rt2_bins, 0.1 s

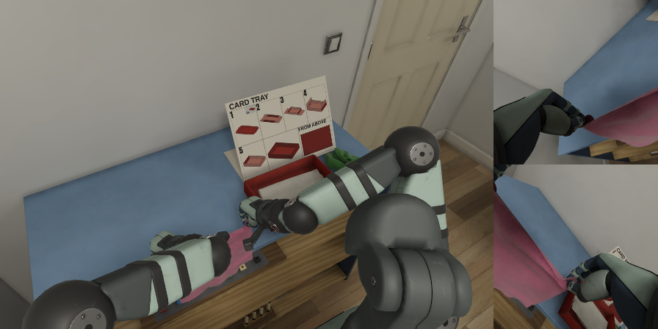R 441 -43 200, 12 1 -99, 99 6 12, 0, tips 13 39 101, 18 47 104, 4 50 104, -11 46 102. L 440 164 209, 11 4 -99, -92 -36 -12, 0, tips 12 -39 102, 15 -43 105, 3 -45 104, -11 -40 102. Base. Camera 8 190 911, 63 -33 -71, -46 -89 0

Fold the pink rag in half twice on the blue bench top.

0 134 128 126 128 128 128 255 128 128 128 128 128 128 128 128 128 128 128 128 135 128 126 128 128 126 255 128 128 128 128 128 128 128 128 128 128 128 128 128 128 128
